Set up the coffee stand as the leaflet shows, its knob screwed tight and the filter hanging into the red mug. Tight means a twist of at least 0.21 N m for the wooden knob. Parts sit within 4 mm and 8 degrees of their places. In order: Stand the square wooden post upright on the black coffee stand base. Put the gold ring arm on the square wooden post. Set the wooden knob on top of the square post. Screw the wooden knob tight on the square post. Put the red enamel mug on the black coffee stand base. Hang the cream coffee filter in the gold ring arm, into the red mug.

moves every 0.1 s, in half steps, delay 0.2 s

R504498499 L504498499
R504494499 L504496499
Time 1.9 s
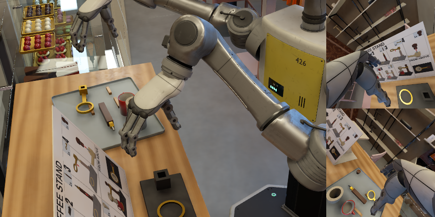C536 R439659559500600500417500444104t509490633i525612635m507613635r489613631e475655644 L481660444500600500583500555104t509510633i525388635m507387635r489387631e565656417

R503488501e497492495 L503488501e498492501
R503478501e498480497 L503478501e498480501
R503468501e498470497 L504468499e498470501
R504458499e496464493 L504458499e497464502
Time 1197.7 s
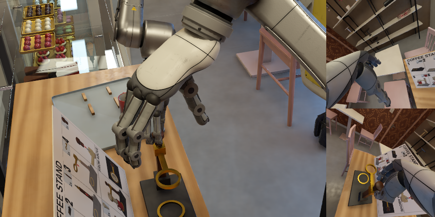C536 R483680471500600500473500404031t515527634i526574635m507574635r489543571e485583568 L491603374500600500583500556104t509510633i525388635m507387635r489387631e575600347

hold
Rt500505499i500498499m500498499r500500499
Rt501511497i499495498m500495497r500500497
Rt501516496i499493498m500492497
Rt501516495i499493498r500500497
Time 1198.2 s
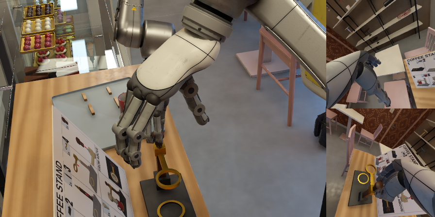C536 R483680471500600500473500404024t515530634i526569635m507570635r489543570e485583568 L491603374500600500583500556104t509510633i525388635m507387635r489387631e575600347

Rt501516495i499492498m499491497r500500497
Rt500508498i499496499m500496498r500500499
Rt500499500i499500500m500500499r500500502
Ri500501500m500501500r500500502
Rt500499500i500501500m500501500
Ri500501500m500501500
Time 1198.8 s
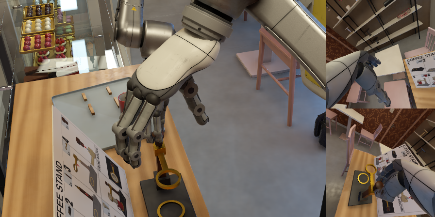C536 R483680471500600500473500404025t515529634i526570635m507571635r489543568e485583568 L491603374500600500583500556104t509510633i525388635m507387635r489387631e575600347

Rt500499500i500502500m500502500
Rt499497500i500504500m500504500
Rt499496500i500503500
Rt500498500i500503500m500503500r500500501
Rt500499500i500502500r500500502
Ri500502500
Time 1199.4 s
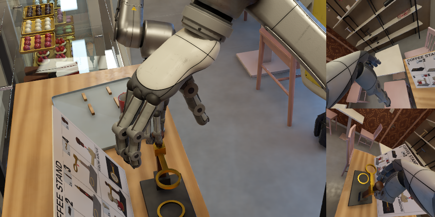C536 R483680471500600500473500404033t515526634i526574635m507576635r489543569e485583568 L491603374500600500583500556104t509510633i525388635m507387635r489387631e575600347

Ri500502500m500501500r500500502
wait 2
Rt500502500i500497500m500497500
Rt501504500i500496500m500496500
Ri500496500m500496500
Ri500496500m500496500
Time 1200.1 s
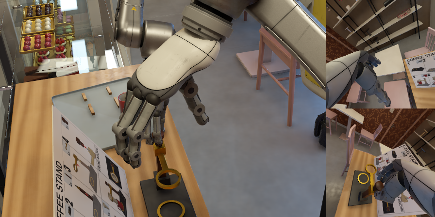C536 R483680471500600500473500404031t515527634i526574635m507574635r489543571e485583568 L491603374500600500583500556104t509510633i525388635m507387635r489387631e575600347

Rt500502500i500496500m500496500
Rt500503500
Rt500499500i500501500m500501500
Rt500508498i499497499m500497499r500500499
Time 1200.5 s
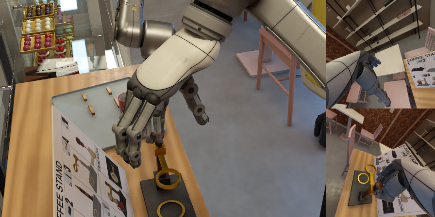C536 R483680471500600500473500404026t515529634i526570635m507571635r489543571e485583568 L491603374500600500583500556104t509510633i525388635m507387635r489387631e575600347

Rt501517496i499493498m500492497r500500497
Rt502523493i499489497m499489496
Rt502521493r500500497
Rt502522493i498488497m499488496r500500497
Rt501518495i498490498m500490497r500500497
Rt500514497i499492498m500493498r500500497
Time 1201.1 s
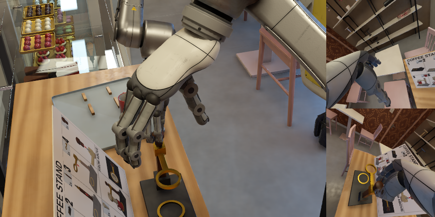C536 R483680471500600500473500404021t516532633i526569635m506569635r489543568e485583568 L491603375500600500583500556104t509510633i525388635m507387635r489387631e575600347

Rt500513497i499493498r500501497
Rt500507498i499497499m500497499r500500499
Rt500501500i499500500m500500499r500500502
Rt500500499i500501500m500501500
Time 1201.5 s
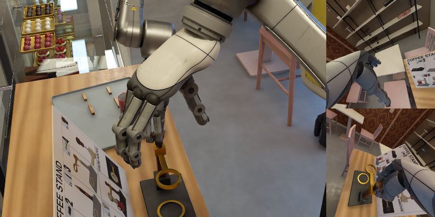C536 R483680471500600500473500404022t515531634i526568635m506569635r489544564e485583568 L491603374500600500583500556104t509510633i525388635m507387635r489387631e575600347

Ri500501500
Rt500500499i500501500m500501500
Rt500499500i500501500m500501500
Rt499496500i500505500m500506500
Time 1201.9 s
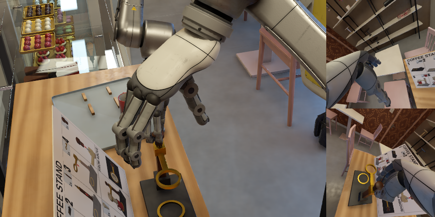C536 R483680471500600500473500404025t515529634i526570635m506570635r489544566e485583568 L491603374500600500583500556104t509510633i525388635m507387635r489387631e575600347

Rt499494501i500506500r500500502
Rt499496501r500500504
Rt500499500m501502500r500500504
Rt500501500r500500503
hold
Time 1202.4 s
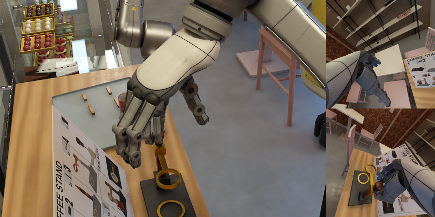C536 R483680471500600500473500404036t514524634i525576636m506576635r489544568e485583568 L491603374500600500583500556104t509510633i525388635m507387635r489387631e575600347

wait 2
Rt501504500i500496500m500497500
Rt501505500i500495500m500495500
Rt501505500i500495500m500495500
Rt501504500i500495500m500495500
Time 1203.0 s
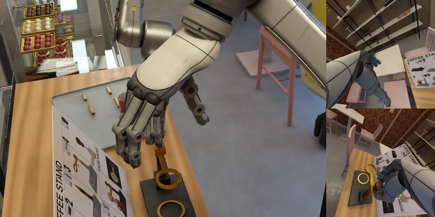C536 R483680471500600500473500404030t515528634i526573636m507574635r489544571e485583568 L491603374500600500583500556104t509510633i525388635m507387635r489387631e575600347

Rt500501500i500499500m500499500
Rt500507498i500497499m500498499r500500499
Rt501516495i499493497m499494497r500500497
Rt502522493i499490497m499490496
Rt502521493i498490497r500500497
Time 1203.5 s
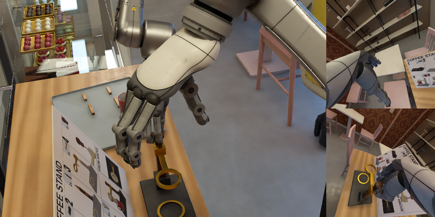C536 R483680471500600500473500404023t515531634i526570635m507571635r489544570e485583568 L491603375500600500583500556104t509510633i525388635m507387635r489387631e575600347

Rt502522493i498489497m500490497r500500497
Rt502522493r500500497
Rt501522493r500500497
Rt501521493r500501497
Rt501511497i499495498m500495498r500500499
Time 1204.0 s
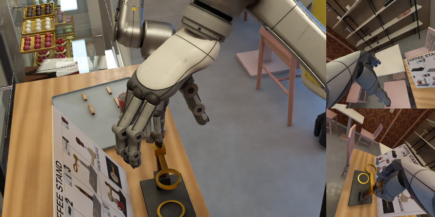C536 R483680471500600500473500404022t515532634i525569635m506569635r489544565e485583568 L491603375500600500583500556104t509510633i525388635m507387635r489387631e575600347

Rt500501500i500501500m499500500r500500502
Rt500499500m500501500
Ri500501500
Rt500500499i500501500m501501500
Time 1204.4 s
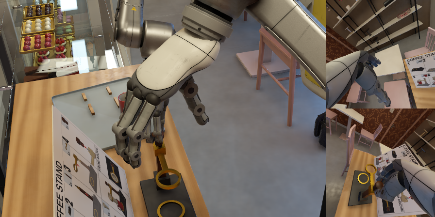C536 R483680471500600500473500404025t515530634i525570635m506571635r489544566e485583568 L491603374500600500583500556104t509510633i525388635m507387635r489387631e575600347

Rt500500499i500501500m500501500
Rt499496500i500504500m500505500
Rt499495500i500505500m500505500r500500503
Rr500499504
Rt500498500r500500504
hold
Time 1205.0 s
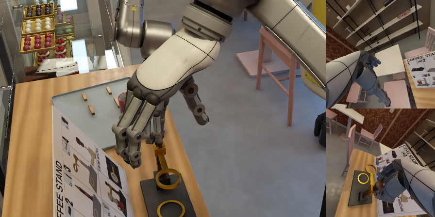C536 R483680471500600500473500404034t514525634i525575635m506576635r489544567e485583568 L491603374500600500583500556104t509510633i525388635m507387635r489387631e575600347

Ri500501500r500500502
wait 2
Rt500502500i500497500m500497500
Rt501505500i500496500m500496500
Rt500503500m500496500
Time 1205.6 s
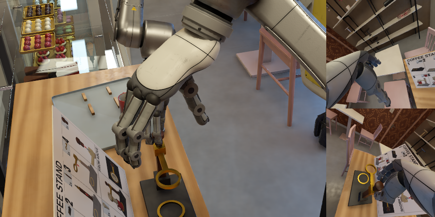C536 R483680471500600500473500404036t514524634i525576635m506576635r489543571e485583568 L491603374500600500583500556104t509510633i525388635m507387635r489387631e575600347

Rt500503500i500496500m500496500
Rt500502500i500496500m500496500
Ri500496500
Rt500503500m501500500
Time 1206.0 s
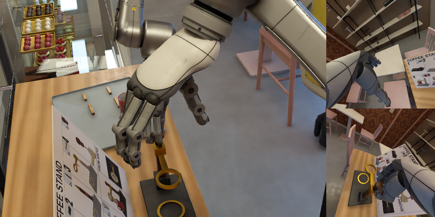C536 R483680471500600500473500404027t515528634i526571635m506571635r489543571e485583568 L491603374500600500583500556104t509510633i525388635m507387635r489387631e575600347

Rm500498499
Rt501512497i499495498m500494497r500500497
Rt502521494i499491497m499489496
Rt502522493i498490497m499489496r500500497
Rt502522493i498489497m500488496r500500497
Rt502522493r500500497
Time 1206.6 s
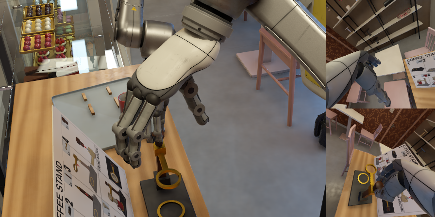C536 R483680471500600500473500404022t515531633i526568635m506569635r489543569e485583568 L491603375500600500583500556104t509510633i525388635m507387635r489387631e575600347

Rt502521493i499489497m500489496r500500497
Rt501520494i499490497r500500497
Rt501511497i499495498m500495498r500500499
Rt500500499i499500500m501500500r500500502
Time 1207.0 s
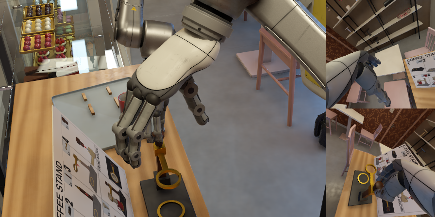C536 R483680471500600500473500404021t515531634i526568635m507569635r489543565e485583568 L491603374500600500583500556104t509510633i525388635m507387635r489387631e575600347

Rt500499500i499501500m500501500
Ri500501500
Rt500500501i500501500m500501500
Rt500499500i500501500m500501500
Rt499496500i500505500m500505500
Rt499495500i500505500m500507500r500500502
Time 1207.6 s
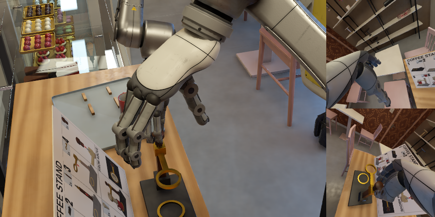C536 R483680471500600500473500404026t515528634i525570635m507571635r489543567e485583568 L491603374500600500583500556104t509510633i525388635m507387635r489387631e575600347

Rt500497500i500505500r500500503
Rm500502500r500500503
Rr500500503
hold
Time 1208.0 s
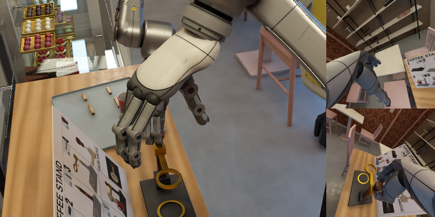C536 R483680471500600500473500404036t514524634i525576635m507577635r489543570e485583568 L491603374500600500583500556104t509510633i525388635m507387635r489387631e575600347

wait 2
Rt500503500i500498500m500497500
Rt501504500i500496500m500495500
Rt501504500
Rt501503500i500496500m500495500
Rt500503500i500496500m500496500
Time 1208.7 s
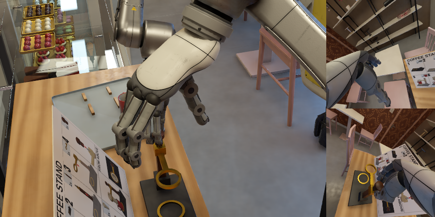C536 R483680471500600500473500404029t515528634i525573635m507572635r489543571e485583568 L491603374500600500583500556104t509510633i525388635m507387635r489387631e575600347

Rt500503500
Ri500499500
Rt501509498i500497499m500496498r500500497
Rt501516496i499494498m499493497
Rt501516496r500500497
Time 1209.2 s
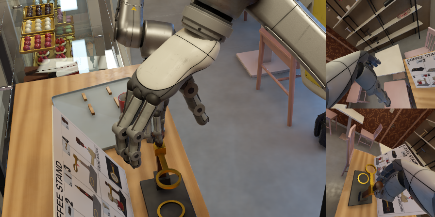C536 R483680471500600500473500404024t515529634i525570635m507570635r489543571e485583568 L491603374500600500583500556104t509510633i525388635m507387635r489387631e575600347

Rt501517495i499493498m500491497r500500497
Rt501515496m500492497r500500497
Rt501514496r500500497
Rt501513496r500501497
Rt500513497i499494499m500493498r500501497
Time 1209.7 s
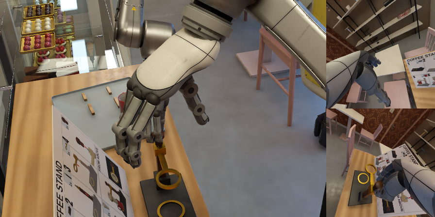C536 R483680471500600500473500404022t515531634i525569635m507569635r489543566e485583568 L491603375500600500583500556104t509510633i525388635m507387635r489387631e575600347

Rt500507499i500497500m500496499r500500499
Rt500501500i500501500m500501500r500499502
Rt500500499
Rm500501500
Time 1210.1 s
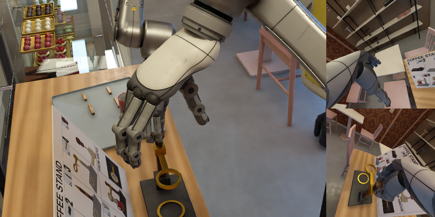C536 R483680471500600500473500404023t515530634i526569635m507569635r489544563e485583568 L491603374500600500583500556104t509510633i525388635m507387635r489387631e575600347

Rt500499500i500501500m500501500
Ri500502500m500501500
Rt499496500i500505500m500505500
Ri500504500m500504500
Rm500504500r500500501
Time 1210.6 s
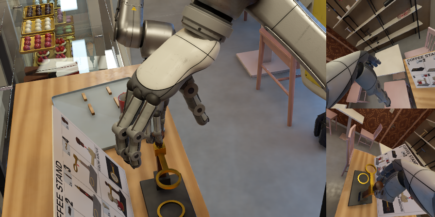C536 R483680471500600500473500404027t515528634i526572635m507571635r489543566e485583568 L491603374500600500583500556104t509510633i525388635m507387635r489387631e575600347

Rt500499500i500501500m500502500r500500503
Ri500501500r500500504
Rr500500504
Ri500501500
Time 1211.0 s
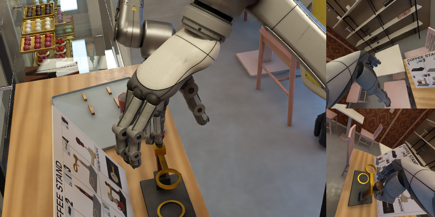C536 R483680471500600500473500404035t514525634i526575635m507576635r489543567e485583568 L491603374500600500583500556104t509510633i525388635m507387635r489387631e575600347

Rr500500502
Rt500503500i500497500m500496500
Rt501504500i500496500m500495500
Ri500496500m500495500
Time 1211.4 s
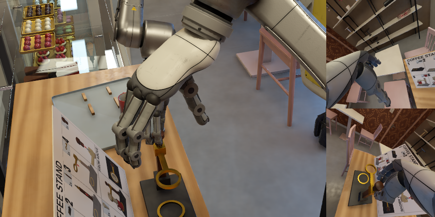C536 R483680471500600500473500404035t514525634i526576635m507576635r489543571e485583568 L491603374500600500583500556104t509510633i525388635m507387635r489387631e575600347

Rt500503500i500496500m500495500
Rt500503500i500496500m500497500
Rt500500501
Rt500505499m500497499r500500499
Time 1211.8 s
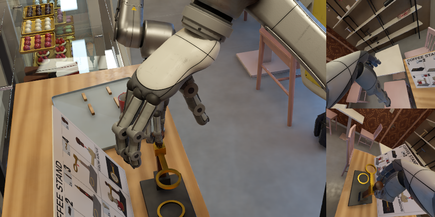C536 R483680471500600500473500404025t515529634i526570635m507570636r489543571e485583568 L491603375500600500583500556104t509510633i525388635m507387635r489387631e575600347

Rt501512497i499497499m500494498r500500497
Rt501516495i499495498m500493497
Rt501513496r500500497
Rt501513496i499493498m500491497r500500497
Rt500507499i500497500m500496499r500500499
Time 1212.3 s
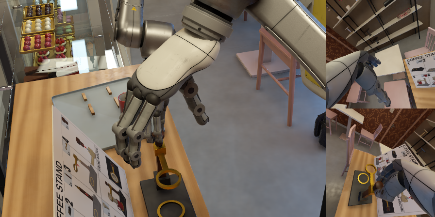C536 R483680471500600500473500404022t515531633i525569635m507569635r489543567e485583568 L491603375500600500583500556104t509510633i525388635m507387635r489387631e575600347

Rt500500501i500500501m500500501r500500502
Rt500499500i500501500m500501500r500500502
Ri500501500m500501500
Rt500500499i500502499m500501499
Rt500499500i500502500m500502500
Rt499496500i500505500m500505500
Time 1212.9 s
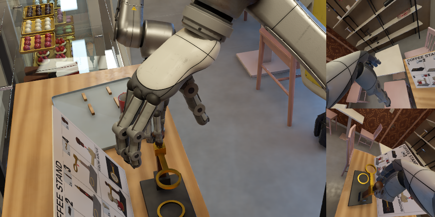C536 R483680471500600500473500404026t515529634i526570635m507570636r489543569e485583568 L491603374500600500583500556104t509510633i525388635m507387635r489387631e575600347

hold
Rm500504500r500500501
Rt500499500r500500502
Ri500501500
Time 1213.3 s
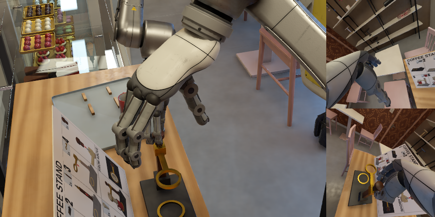C536 R483680471500600500473500404035t514525634i526575635m507576636r489543569e485583568 L491603374500600500583500556104t509510633i525388635m507387635r489387631e575600347

hold
Rr500500501
hold
Rt500503500i500497500m500496499
Rt501504500i500496500m500494499
Rt501504500i500496500m500495500
Rt501503500i500496500m500496500
Rt500503500i500496500
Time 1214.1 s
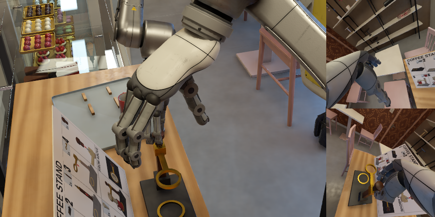C536 R483680471500600500473500404031t515527634i526574635m507573635r489543571e485583568 L491603374500600500583500556104t509510633i525388635m507387635r489387631e575600347

Rt500499500i500499500m500499500
Rt500507498i499498499m500496498r500500499
Rt501514496i499495498m500493497r500500497
Rt501510498i499497499m500496498
Rt500511498i500496499m500495499r500500497
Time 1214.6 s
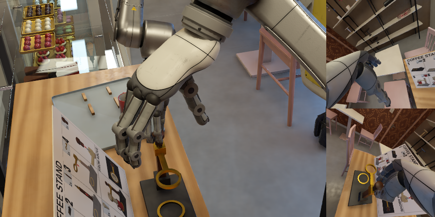C536 R483680471500600500473500404024t515530633i525569635m507570635r489543570e485583568 L491603374500600500583500556104t509510633i525388635m507387635r489387631e575600347

Rt501513497i499495499m499494498r500500497
Rt501514496i499494498m499493497r500500497
Rt501516496i499492498m499491497r500500497
Rt501516496m500491497r500501497
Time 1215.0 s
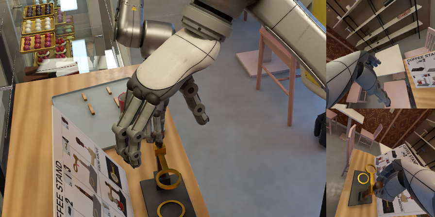C536 R483680471500600500473500404023t515531634i525569635m506569635r489543566e485583568 L491603375500600500583500556104t509510633i525388635m507387635r489387631e575600347

Rt501516495r500501497
Rt500508498i499496499m500496499r500500499
Rt500500499i500501500m499500500r500499502
Rt500499500m500501500
Ri500501500
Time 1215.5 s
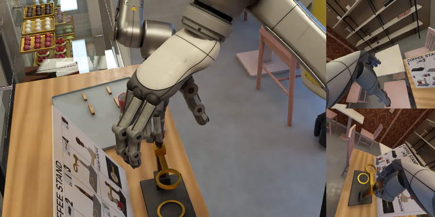C536 R483680471500600500473500404023t515530634i525569635m506569635r489544563e485583568 L491603374500600500583500556104t509510633i525388635m507387635r489387631e575600347

Ri500501500m500501500
Rt500499500i500502500m500502500
Rt500497500i500504500m500505500
Rm500504500
Rm500503500r500500501
Rt500499500i500502500m500502500r500500504
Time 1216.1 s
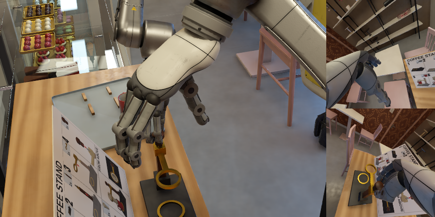C536 R483680471500600500473500404029t515528634i526572635m506572635r489543565e485583568 L491603375500600500583500556104t509510633i525388635m507387635r489387631e575600347

Rr500500505
Rt500499500i500502500
Rr500500502
Rr500500501
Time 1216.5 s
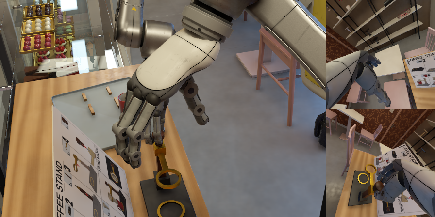C536 R483680471500600500473500404034t515526634i526575635m506576635r489543569e485583568 L491603374500600500583500556104t509510633i525388635m507387635r489387631e575600347

Rt500503500i500497500m501497500
Rt501504500m501495500
Ri500496500
Rt500503500i500496500m500495500
Rt500503500
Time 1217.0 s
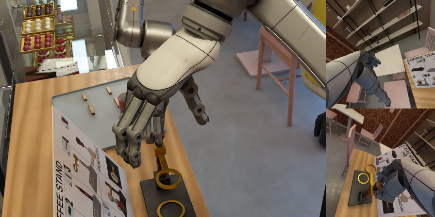C536 R483680471500600500473500404029t515528634i526574635m507573635r489543571e485583568 L491603374500600500583500556104t509510633i525388635m507387635r489387631e575600347

Rt500499500i500499500m499500500
Rt500505499i500499500m500497499
Rt501512497i499496499m500494498r500500497
Rt501517496i499494498m500492497
Rt501515496r500500497
Rt501515496i499494499m499491497r500500497
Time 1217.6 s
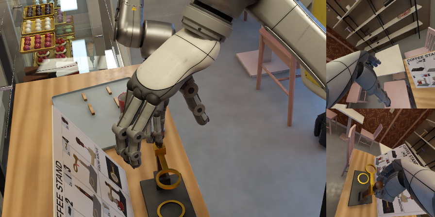C536 R483680471500600500473500404023t515530634i525570635m507570635r489543569e485583568 L491603375500600500583500556104t509510633i525388635m507387635r489387631e575600347

Rt501515496r500500497
Rt501515496r500500497
Rt501515496r500501497
Rt501514496m500493497r500501497
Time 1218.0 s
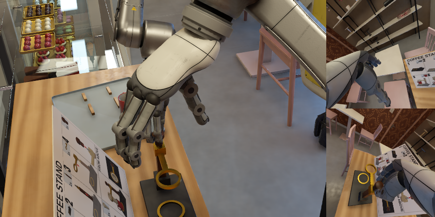C536 R483680471500600500473500404022t515531634i525569635m506569635r489543565e485583568 L491603375500600500583500556104t509510633i525388635m507387635r489387631e575600347

Rt500507498i500497499m500496498r500500499
Rt500501500i500501500m500499500r500499502
Rt500499500m500501500
hold
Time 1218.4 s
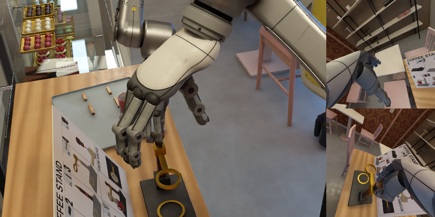C536 R483680471500600500473500404023t515530634i525569635m506569635r489544563e485583568 L491603374500600500583500556104t509510633i525388635m507387635r489387631e575600347

Rt500499500i500501500m500501500
Ri500502500m500501500
Rt499496500i500505500m500505500
Rt499495500i500505500m500506500r500500503
Rt499496500r500500505
Rt500499500
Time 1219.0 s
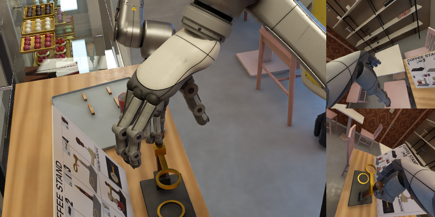C536 R483680471500600500473500404031t515527634i525574635m506573635r489543565e485583568 L491603374500600500583500556104t509510633i525388635m507387635r489387631e575600347

Rr500501503
hold
Rr500500501
Rr500500501
Rt500503500i500497500m501496500
Rt501505500i500496500m501495500
Ri500496500m500495500
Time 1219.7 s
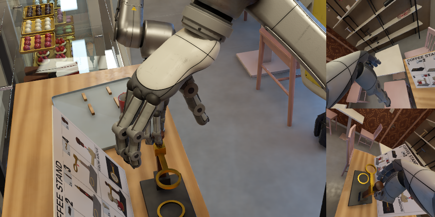C536 R483680471500600500473500404036t514525634i525576635m506577635r489543571e485583568 L491603374500600500583500556104t509510633i525388635m507387635r489387631e575600347

Rt501504500i500496500m500495500
Rt501503500i500496500
Rt500503499i500499500m500498499
Rt501511497i500496498m500495497r500500497
